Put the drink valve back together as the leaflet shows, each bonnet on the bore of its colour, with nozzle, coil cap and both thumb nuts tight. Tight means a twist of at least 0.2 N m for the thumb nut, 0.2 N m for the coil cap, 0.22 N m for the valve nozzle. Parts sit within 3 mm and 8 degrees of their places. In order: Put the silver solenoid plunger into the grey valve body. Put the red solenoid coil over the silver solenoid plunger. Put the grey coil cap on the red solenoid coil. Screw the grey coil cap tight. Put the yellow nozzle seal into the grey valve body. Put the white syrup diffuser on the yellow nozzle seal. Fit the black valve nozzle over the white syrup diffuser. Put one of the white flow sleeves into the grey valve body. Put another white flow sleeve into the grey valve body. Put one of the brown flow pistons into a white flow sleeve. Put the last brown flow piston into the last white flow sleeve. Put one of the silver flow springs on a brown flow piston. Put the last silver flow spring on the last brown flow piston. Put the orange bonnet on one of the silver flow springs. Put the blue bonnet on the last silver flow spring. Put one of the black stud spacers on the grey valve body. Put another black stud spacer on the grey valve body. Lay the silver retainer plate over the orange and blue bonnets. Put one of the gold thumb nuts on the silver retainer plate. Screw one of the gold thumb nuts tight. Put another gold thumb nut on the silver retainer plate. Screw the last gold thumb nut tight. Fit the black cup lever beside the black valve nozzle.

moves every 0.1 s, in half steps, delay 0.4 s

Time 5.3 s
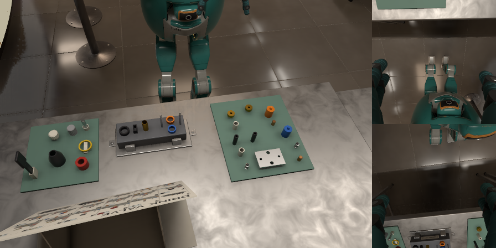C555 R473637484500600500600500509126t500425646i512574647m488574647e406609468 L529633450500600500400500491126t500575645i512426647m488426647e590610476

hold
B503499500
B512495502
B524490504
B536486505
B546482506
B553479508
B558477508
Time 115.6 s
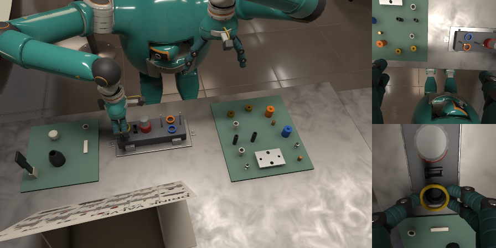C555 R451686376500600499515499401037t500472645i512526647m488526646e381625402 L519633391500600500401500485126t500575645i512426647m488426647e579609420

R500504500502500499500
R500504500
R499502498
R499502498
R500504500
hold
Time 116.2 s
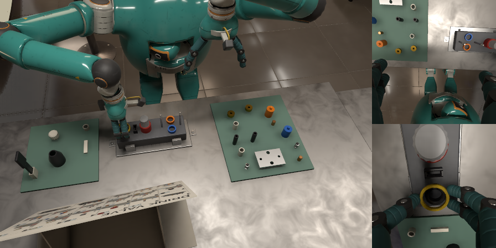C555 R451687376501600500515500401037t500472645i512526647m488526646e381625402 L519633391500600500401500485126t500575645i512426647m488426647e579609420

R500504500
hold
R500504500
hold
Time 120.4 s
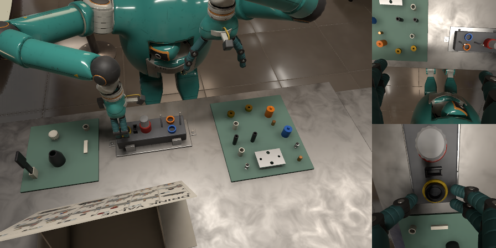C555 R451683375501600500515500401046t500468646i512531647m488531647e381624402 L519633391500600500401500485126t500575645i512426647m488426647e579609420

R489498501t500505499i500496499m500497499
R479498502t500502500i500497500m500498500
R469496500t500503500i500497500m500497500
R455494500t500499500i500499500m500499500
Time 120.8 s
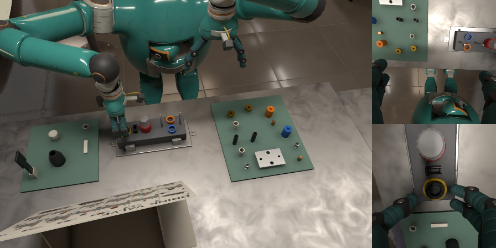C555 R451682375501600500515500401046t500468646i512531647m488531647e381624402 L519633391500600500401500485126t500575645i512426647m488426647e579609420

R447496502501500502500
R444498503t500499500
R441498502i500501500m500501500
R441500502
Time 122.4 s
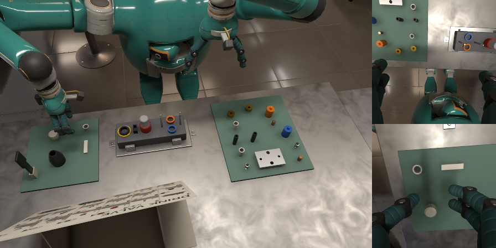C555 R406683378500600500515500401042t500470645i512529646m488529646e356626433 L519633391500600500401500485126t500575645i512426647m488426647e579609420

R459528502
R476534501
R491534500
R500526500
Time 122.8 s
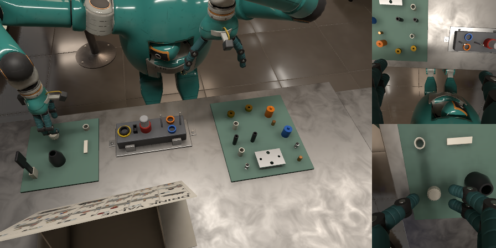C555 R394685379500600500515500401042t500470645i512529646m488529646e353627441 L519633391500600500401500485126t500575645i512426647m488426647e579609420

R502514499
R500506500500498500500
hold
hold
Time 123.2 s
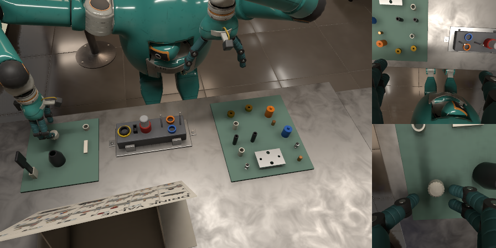C555 R391692379500600500515500401042t500470645i512529646m488529646e352627442 L519633391500600500401500485126t500575645i512426647m488426647e579609420

hold
R500502500
R500504500
R500506500
R500508500
R502510499
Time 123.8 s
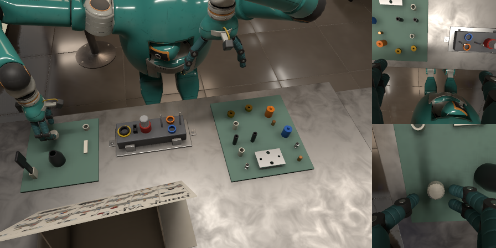C555 R391692379500600500516500401042t500470645i512529646m488529646e352627442 L519633391500600500401500485126t500575645i512426647m488426647e579609420

R502510499
R500510500
R500510500498502501500
R500510500
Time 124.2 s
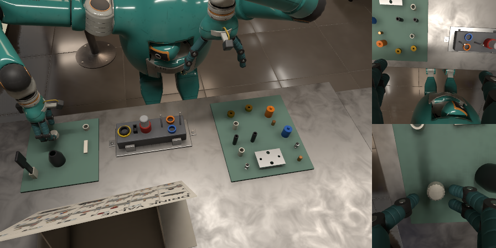C555 R391694379500600500516500401042t500470645i512529646m488529646e352627442 L519633391500600500401500485126t500575645i512426647m488426647e579609420

R500510500
R500510500
R499510498
R499510498
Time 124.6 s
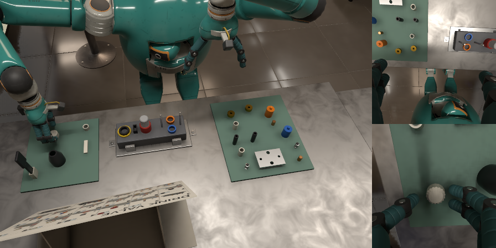C555 R391696379500600500515500401042t500470645i512529646m488529646e352627441 L519633391500600500401500485126t500575645i512426647m488426647e579609420

R500508500
hold
hold
R500500500
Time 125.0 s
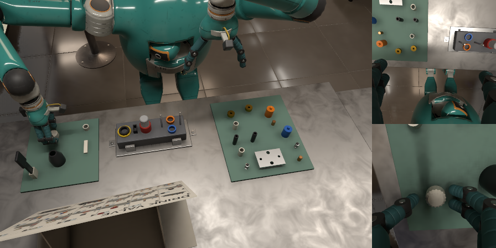C555 R391698378500600500515500401042t500470645i512529646m488529646e352628441 L519633391500600500401500485126t500575645i512426647m488426647e579609420

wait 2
Rt500505500i500495500m500496500
hold
Rt500505500m500496500
Rt500505500i500495500m500496500
Rt500505500i500495500m500496500
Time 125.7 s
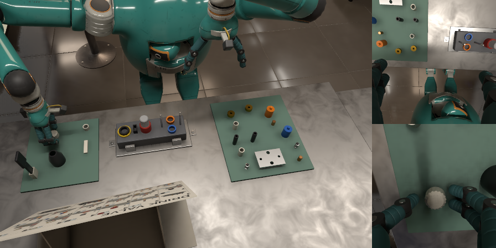C555 R391699378500600500515500401041t500470645i512529646m488529646e352628441 L519633391500600500401500485126t500575645i512426647m488426647e579609420

Rt500505500m500496500
Rt500505500i500495500m500496500
Rt500499500i500500501m500496500
Rt500501500i500499500m500500501
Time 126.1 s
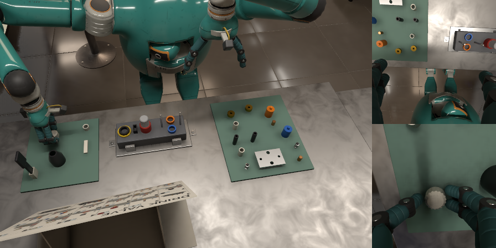C555 R391699378500600500515500401029t500477645i512522646m488523646e352628441 L519633391500600500401500485126t500575645i512426647m488426647e579609420

Rt500505498i500497498m500498499
Rt500507498i500496498
Rt500505498i500497499
Rt500505499i500496499m500497499
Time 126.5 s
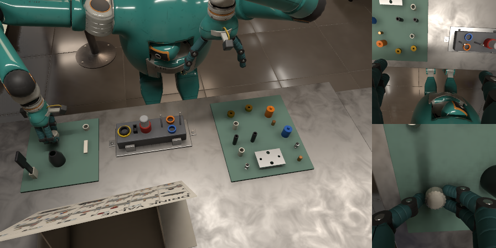C555 R391699378500600500515500401025t500479646i512521647m488520647e352628441 L519633391500600500401500485126t500575645i512426647m488426647e579609420

R500498500m500496499
R500494500
R500484500
R500472500
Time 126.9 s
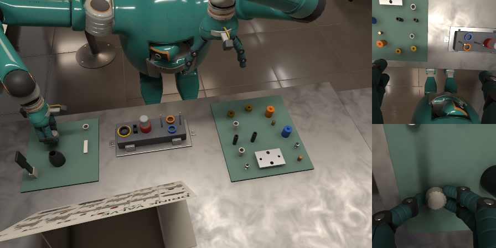C555 R391699378500600500515500401023t500481645i512520646m488521646e352628441 L519633391500600500401500485126t500575645i512426647m488426647e579609420

R500460500t500505498
R502450499
R515450499
R533462499
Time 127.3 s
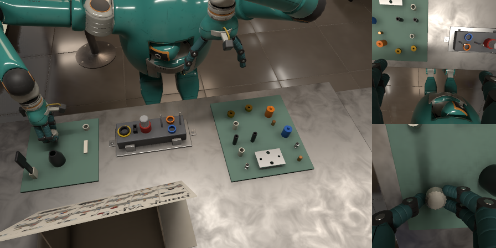C555 R391696378500600500515500401023t500481646i512520646m488521646e352627442 L519633391500600500401500485126t500575645i512426647m488426647e579609420

R547474497
R555486495
R558492496
R559492498e520494459
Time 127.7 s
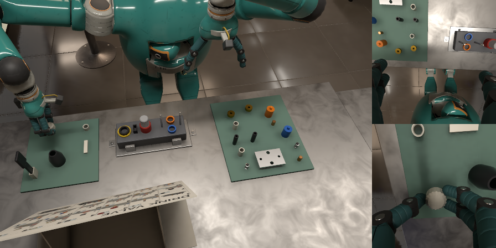C555 R394686378500600499515499401023t500481645i512520646m488521646e353627441 L519633391500600500401500485126t500575645i512426647m488426647e578609420

R559492498e522492458
R558492496e523494460
R556496497
R558492496
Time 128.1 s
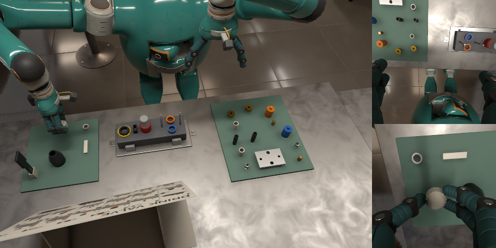C555 R407683378499600500515500401023t500481645i512520646m488521646e356626432 L519633391500600500401500485126t500575645i512426647m488426647e579609420

R559492498
R559494498
R558494496
R558494496
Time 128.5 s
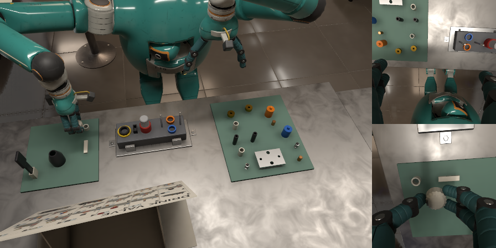C555 R418682377499600500515500401023t500481645i512520646m488521646e360626425 L519633391500600500401500485126t500575645i512426647m488426647e578610420

R557494499
R557494498
R559494498e540488464
R559498498
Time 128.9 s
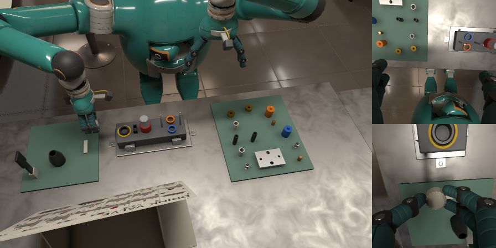C555 R431681376499600500515500401023t500481645i512520646m488521646e366625416 L519633391500600500401500485126t500575645i512426647m488426647e578609420

R551504499
R539510498
R526510498
R511510499
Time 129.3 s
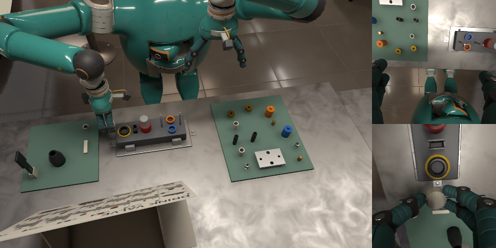C555 R445679376499600500515500401023t500481645i512520646m488521646e377623406 L519633391500600500401500485126t500575645i512426647m488426647e578609420

R500508500
R498506501
hold
R500500500
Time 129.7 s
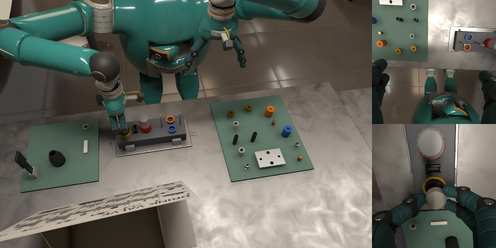C555 R451681375499600500515500401023t500481645i512520646m488521646e381624402 L519633391500600500401500485126t500575645i512426647m488426647e579609420

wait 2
R500500500
hold
R501502502499500503500
R501504502497500504500
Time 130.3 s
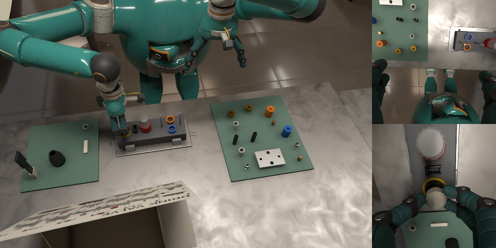C555 R451682375500600500515500401023t500481645i512520646m488521646e381624402 L519633391500600500401500485126t500575645i512426647m488426647e579609420

hold
R500502500
R501504502
R501506502
R500504500
R500504500
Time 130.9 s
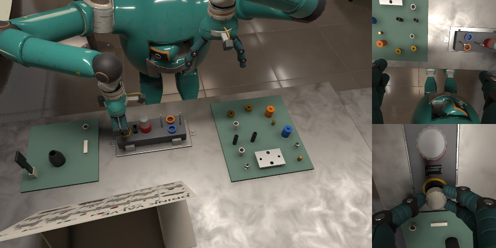C555 R451683376498600498515499401023t500481645i512520646m488521646e382624401 L519633391500600500401500485126t500575645i512426647m488426647e579609420

R500504500i500497500m500495499
R502504499
R500506500
R500506500i500496499
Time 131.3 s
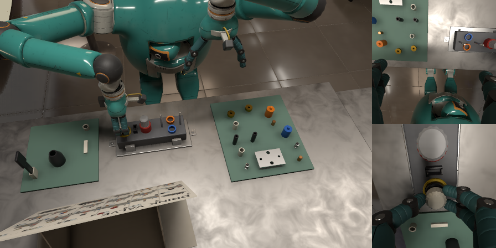C555 R451684376498600498515499401023t500481645i512520646m488521646e382624401 L519633391500600500401500485126t500575645i512426647m488426647e579609420

R500498500
hold
Ri500497499m500495498
hold
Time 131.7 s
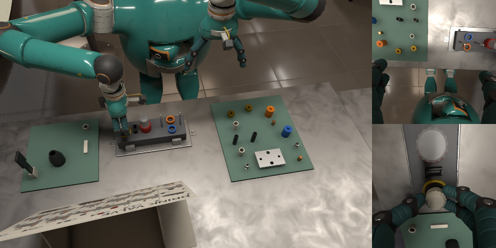C555 R451685376498600498515499401023t500481645i512520647m488520646e382625401 L519633391500600500401500485126t500575645i512426647m488426647e579609420

hold
hold
Rm500496499
hold
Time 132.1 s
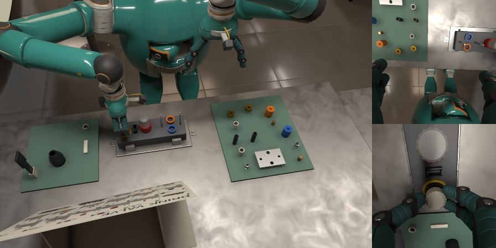C555 R451684376498600498515499401022t500481645i512520647m488520646e382624401 L519633391500600500401500485126t500575645i512426647m488426647e579609420

hold
Rt500504499
hold
Rt500506498i500496499m500495498
Rt500510496i500493498m500492497
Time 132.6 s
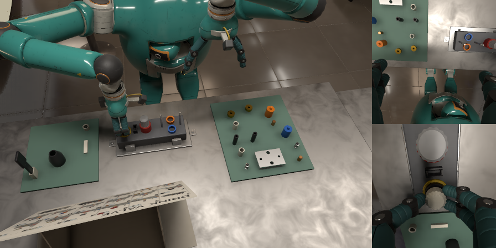C555 R451684376498600498515499401023t500481645i512520647m488520646e382624401 L519633391500600500401500485126t500575645i512426647m488426647e579609420

Rt500512496i500492498m500491497
Rt500512496i500492498
Rm500491497
hold
hold
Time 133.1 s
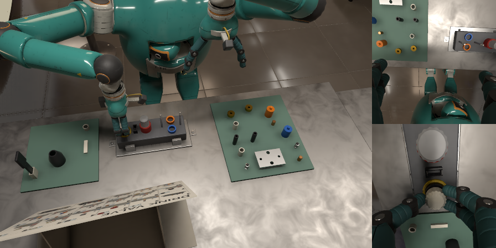C555 R451684376498600498515499401022t500481645i512520647m488520646e382624401 L519633391500600500401500485126t500575645i512426647m488426647e579609420

hold
R500502500
hold
R500504500
hold
R498502501
R498502501
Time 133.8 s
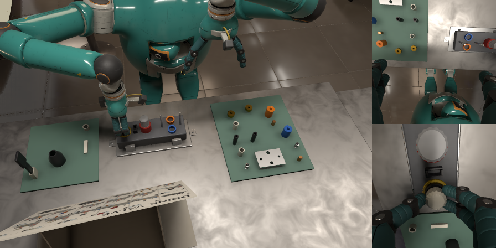C555 R451684376498600498515499401021t500481645i512519647m488520646e382624401 L519633391500600500401500485126t500575645i512426647m488426647e579609420

hold
R499504498
hold
R500502500
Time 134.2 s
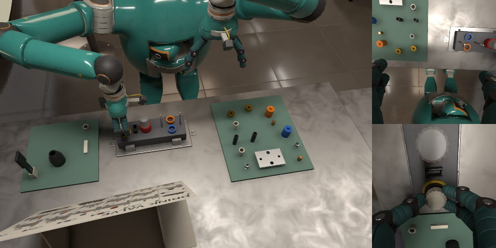C555 R451685376498600498515499401021t500482645i512520647m488520646e382625401 L519633391500600500401500485126t500575645i512426647m488426647e579609420

R500502500
hold
R500502500
R500502500
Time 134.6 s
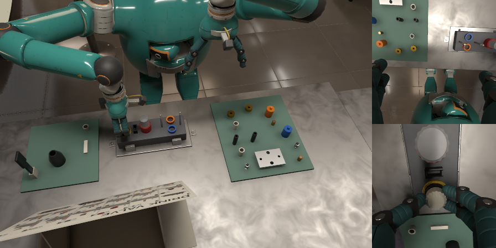C555 R451685376498600499515499401021t500482645i512520647m488520646e382625401 L519633391500600500401500485126t500575645i512426647m488426647e579609420

hold
hold
hold
hold
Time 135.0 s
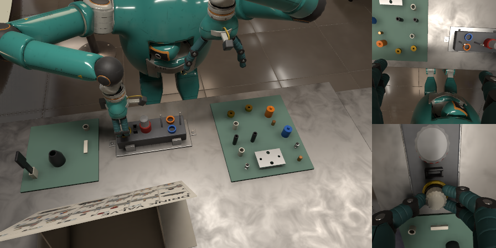C555 R451686376498600498515499401021t500482645i512520647m488520646e382625401 L519633391500600500401500485126t500575645i512426647m488426647e579609420

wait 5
R500502500
hold
R498504501
hold
Rt500512496i500491497m500490497
R499504498t500513495i500489497m500488497
Rt500515494i500488496m500487496
R499504498t500516494i500488496
